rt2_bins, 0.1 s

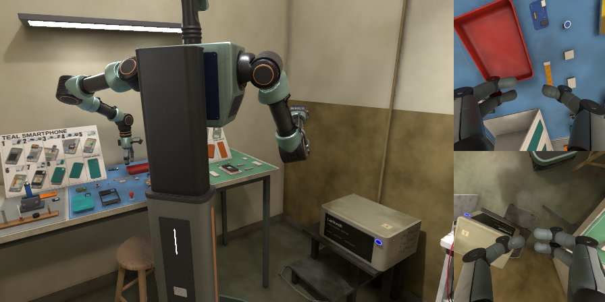R 489 -321 95, 0 0 -100, 20 98 0, 13, tips 0 -15 130, 12 14 130, -12 15 131. L 342 535 66, -1 1 -100, -89 -45 0, 36, tips 0 27 130, 12 -26 130, -12 -26 131. Base. Camera -821 -379 511, 92 29 -27, 29 -96 -3

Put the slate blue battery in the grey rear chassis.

0 128 128 128 128 128 128 229 128 128 128 128 128 128 128 128 128 132 142 127 129 128 132 183 128 128 128 128 128 128 128 128 128 128 128 128
